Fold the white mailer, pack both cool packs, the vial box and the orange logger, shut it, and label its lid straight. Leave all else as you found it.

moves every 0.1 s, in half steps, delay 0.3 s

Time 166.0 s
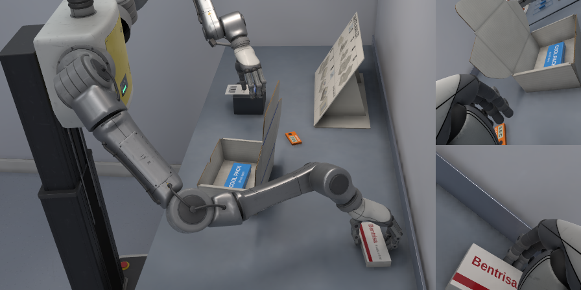C533 R581741493503600499599497488054t513516634i524584635m507587635r489588632e467694478 L510707642504600491460510591069t512492634i525406636m506406635r489406632e455604722

Rt501521497r500497500
Rt501521496m499494499
Rt501521496
Rt501521496
R498486500t501521497i500488498
R498472500t501521497
R498454498t501521497
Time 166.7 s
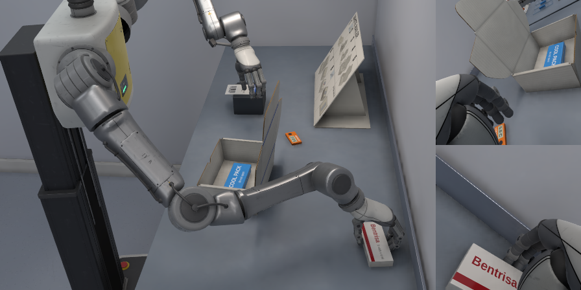C533 R582741493503600500599497488052t513516634i524583635m506585635r489588632e469693479 L510707642504600491460510591069t512492634i525406636m506406635r489406632e455604722

R496444498t501521497
R496458498t501521497m500494499
Rt501521496
Rt501521496
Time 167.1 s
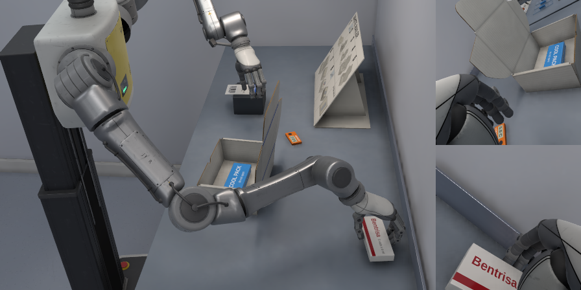C533 R582734493503600500599497488052t513516634i525583635m506585635r489588632e469692477 L510707642504600491460509591069t512492634i525406636m506406635r489406632e455604722

Rt501521497
R498492500t501521497 L500500498500498500500t500501500i500499500m500499500r500499500
R498462500t501521497e510482490 L514506496500484500500t500502500i500498500m500498500r500498500
R498430500t501521497 L530510499502468502500
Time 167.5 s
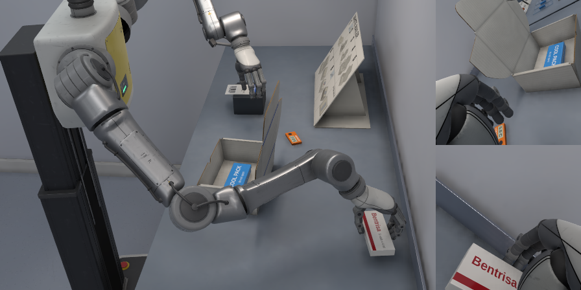C533 R582731492503600500599497488052t513516634i525583635m507586635r489588632e469691476 L510707642504600491460509591069t512492634i525406636m506406635r489406632e455604722

R498410500t501521497 L542514503502456502500
R498396500t501521497 L552516503500448500500
R498390500t501521497 L556518501500444500500
R498386498t501521496 L558518499500444498500
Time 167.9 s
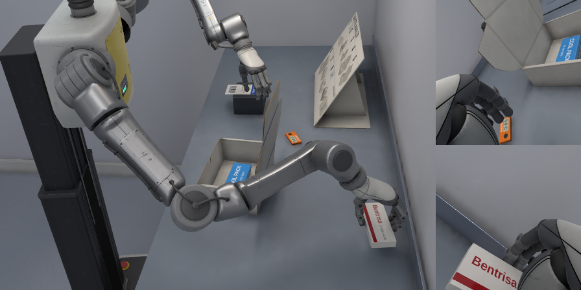C533 R582721492503600500599497488052t513516634i525583635m507585635r489588632e470688474 L515708641503600493446508584072t511493634i525405636m506405635r489404632e453612725

R498408500t501521496 L558518497500444498500
R498448498t501521497 L560518499500444500500
Rt500521497 L560520499502444500500
Rt500521497 L560520497502444500500e551552463
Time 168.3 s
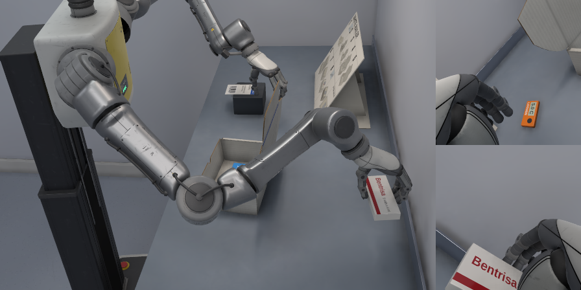C533 R582699493503600500599497488052t513516634i525583635m507585635r489588632e475681471 L527712642504600495418507557073t511493634i525405636m506405635r489404632e454629725

Rt500521497 L560518497502444500500
Rt500521496 L560518497502444500500
Rt500521496 L558518499502444500500
Rt500521496 L558518499504444502500
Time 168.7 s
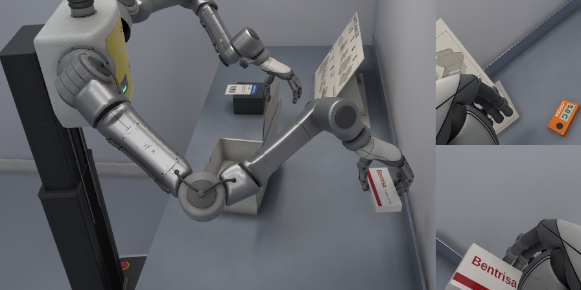C533 R582696492503600500599497488052t513516634i525583635m507585635r489588632e477678470 L541717642504600497401504515073t511493634i525405636m506405635r489404632e465643718

Rt500521497 L558518499504444502500e561538433
Rt500521497 L556518497504444500500e560534429
Rt500521497 L544514499502454500500
Rt500521497 L522504498502476500500
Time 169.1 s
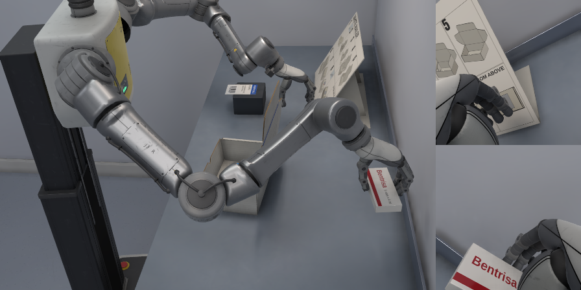C533 R582696492503600499599497488052t513516634i525583635m507585635r489588632e477678470 L553721642503600499402503480073t511493634i525405636m506405635r489404632e473650710

Rt500521496
Rt500521496 L498498502
R496496502t500521496
Rt500521497
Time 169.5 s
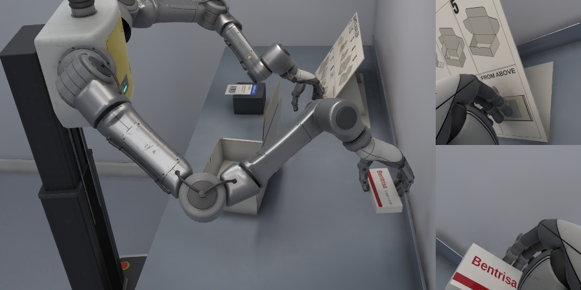C533 R582696492503600500599497488052t513516634i525583635m507585635r489588632e477678470 L560724642502600501411502455073t511493634i525405636m506405635r489404632e481655700

Rt500521497
R498498502t500521497 L498498502
R498498502t500521497
Rt500521496
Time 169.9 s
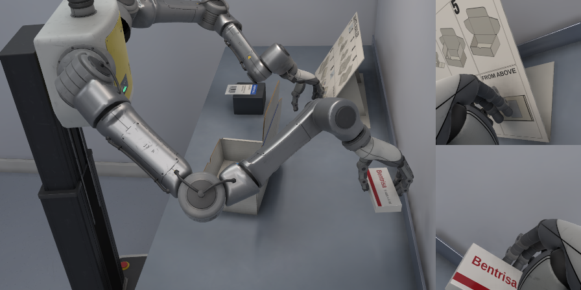C533 R582696492503600500599497488052t513516634i525583635m507585635r489588632e476678470 L560724642502600501411502455073t511493634i525405636m506405635r489404632e481656699

Rt500521496
Rt500521496
Rt500521497
Rt500521497 B494505492
Rt500521497 B484514478
Rt500521497m500494499 B472524462
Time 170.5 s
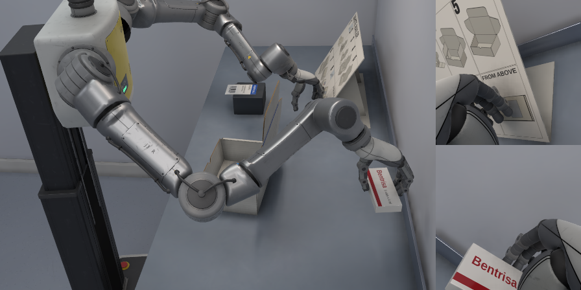C533 R582696493503600500599497488052t513516634i525583635m507585635r489588632e477678470 L560724642502600501411503455073t511493634i525405636m506405635r489404632e481655699

Rt500521496 B464531451
Rt500521496 B458536443
Rt500521496 B457538441
Rt500521497i498488498 B461535446
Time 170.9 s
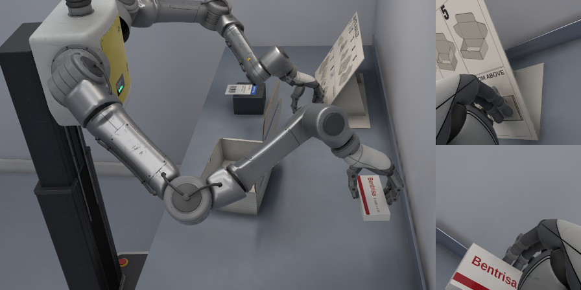C533 R567696484502600500598498480052t513516634i525583635m507585635r489588632e455678471 L557724635502600501407502462073t511493634i525405636m506405635r489404632e482655699

Rt500521497 B468528456
Rt500521497 B478519470
Rt500521497 B490508486
Rt500521497r500497499
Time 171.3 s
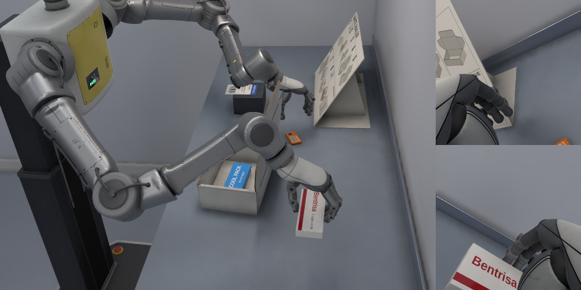C533 R532695473503600499593497465052t513516634i525583635m507585635r489588632e422678477 L546723624503600501403503478073t511493634i525405636m506405635r489404632e484656698

Rt500521496
Rt500521496
Rt500521496
Rt500521497 L494494506
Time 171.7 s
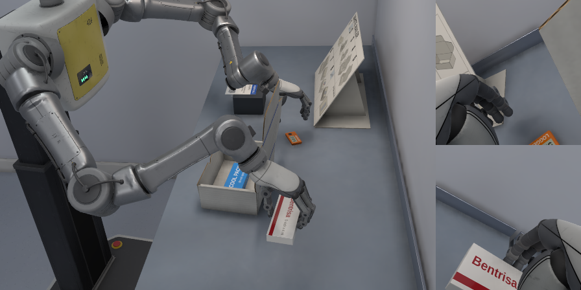C533 R524696472503600499592497461052t513516634i524583635m507585635r489587631e417678479 L544724621502600501402502481073t511493634i525405636m506405635r489404632e484656697

Rt500521497
Rt499521497
Rt499521497
Rt499521496i500488498
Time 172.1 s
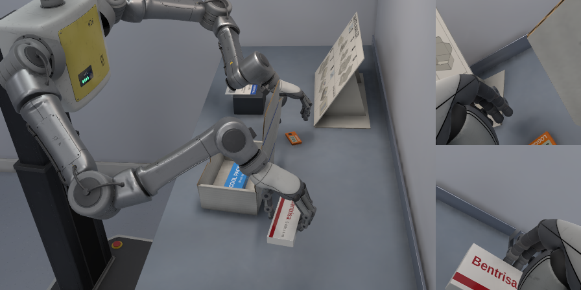C533 R524696471503600499592497461052t513516634i524583635m507585635r489587631e416678478 L544724621503600501402503482073t511493634i525405636m506405635r489404632e484655698

Rt499521496
R474506515t499521496 L498522502
R433526541t499521497 L500568504
R405540560500500502500t499521497 L498578504
